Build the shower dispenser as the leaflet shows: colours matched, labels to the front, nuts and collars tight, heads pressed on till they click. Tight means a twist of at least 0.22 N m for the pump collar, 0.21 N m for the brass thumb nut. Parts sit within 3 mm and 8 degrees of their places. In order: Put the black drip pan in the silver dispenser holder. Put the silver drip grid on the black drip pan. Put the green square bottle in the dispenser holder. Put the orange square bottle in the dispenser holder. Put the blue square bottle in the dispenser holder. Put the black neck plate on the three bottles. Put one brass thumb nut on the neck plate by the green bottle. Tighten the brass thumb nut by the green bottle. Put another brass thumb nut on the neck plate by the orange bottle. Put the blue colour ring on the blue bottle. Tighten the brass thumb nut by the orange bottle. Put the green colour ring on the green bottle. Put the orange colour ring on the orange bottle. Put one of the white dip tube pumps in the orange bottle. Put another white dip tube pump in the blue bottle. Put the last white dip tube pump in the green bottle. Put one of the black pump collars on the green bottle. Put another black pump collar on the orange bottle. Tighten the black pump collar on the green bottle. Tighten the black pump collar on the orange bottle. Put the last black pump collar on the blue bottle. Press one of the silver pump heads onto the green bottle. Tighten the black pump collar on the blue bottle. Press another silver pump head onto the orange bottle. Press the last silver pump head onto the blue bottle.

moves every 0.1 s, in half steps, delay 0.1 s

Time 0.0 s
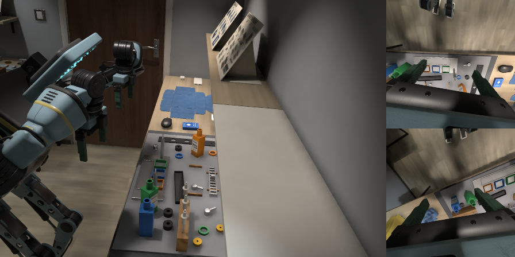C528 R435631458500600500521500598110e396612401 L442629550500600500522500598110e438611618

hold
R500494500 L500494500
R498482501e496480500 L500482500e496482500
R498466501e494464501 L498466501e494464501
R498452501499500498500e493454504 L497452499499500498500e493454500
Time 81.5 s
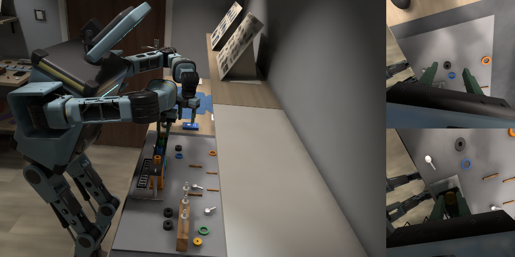C528 R482670557501600500594499467028e470601482 L509668596500600500589500454060e478610667

R500500500500608500500
R500500500500608500500
R500500500500608500500e496480505
R500500500500608500500
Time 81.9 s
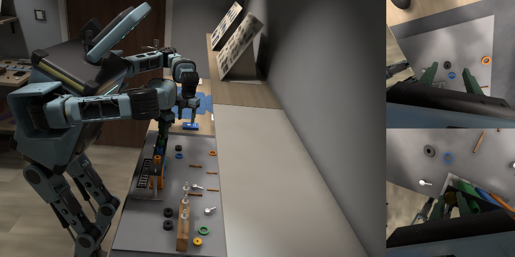C528 R482670557501600500540499408028e470598483 L509668596500600500589500454060e478609667

R500500500500608500500
R500500500502608499500
R500500500502608499500
R500500500500606500500e495478508
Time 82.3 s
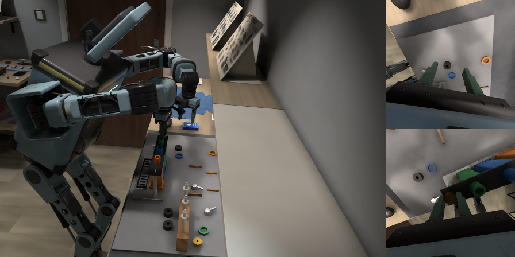C528 R482670557501600499460500408028e469594484 L509668596500600500589500454060e478609667

R500500500500606500500
R500500500502608499500
R500500500502608499500
R500500500500590500500
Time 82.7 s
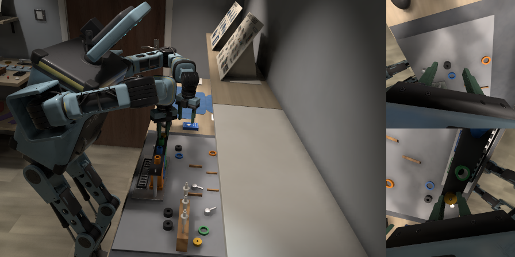C528 R482670557501600500406500466028e468590485 L509668596500600500589500454060e478609667

R500500500500550500500
hold
hold
R500500500499500498514
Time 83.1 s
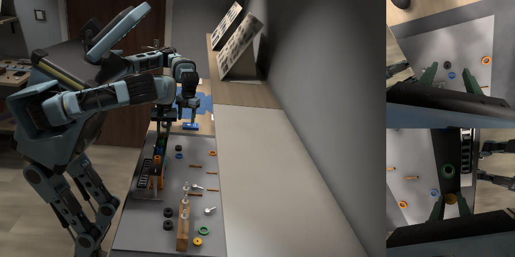C528 R482670557500600500401500488028e467588486 L509668596500600500589500454060e478609667

R500500500499500498512
hold
hold
R500500500500496500500
R500500500500462500500
